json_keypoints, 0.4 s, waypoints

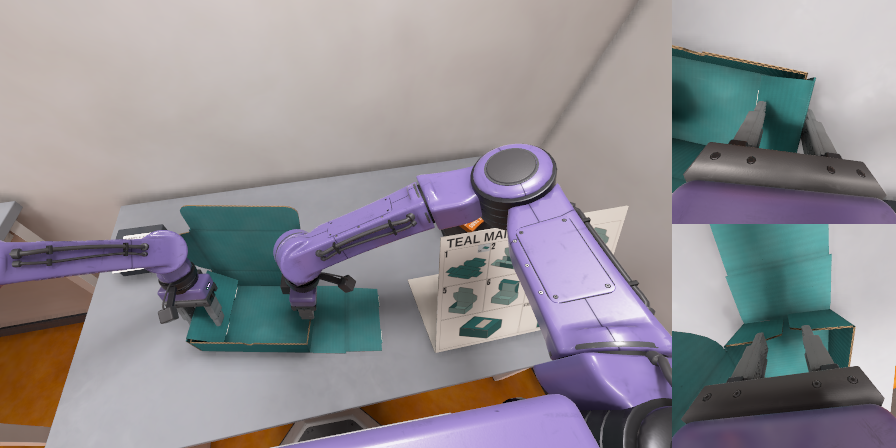R 395 9 90, 1 0 -100, -99 16 -1, 49. L 402 244 69, -29 -8 -95, 15 98 -13, 50. Base. Head -9 53. Camera 121 -12 740, 60 -9 -80, -16 -99 0
{"right": {"points": [394.5, 9.5, 209.9, 429.4, 3.8, 90.1, 360.9, 15.1, 89.7]}, "left": {"points": [436.0, 254.3, 183.1, 407.0, 278.7, 64.0, 396.5, 210.1, 73.1]}, "base": [0.0, 0.0, 0.000], "head": [-0.157, 0.924]}

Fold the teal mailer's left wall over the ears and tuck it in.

{"right": {"points": [395.8, 8.6, 203.0, 431.0, 2.6, 83.1, 361.5, 14.2, 82.8]}, "left": {"points": [450.6, 254.5, 145.8, 413.4, 297.0, 34.4, 400.3, 228.5, 34.4]}}
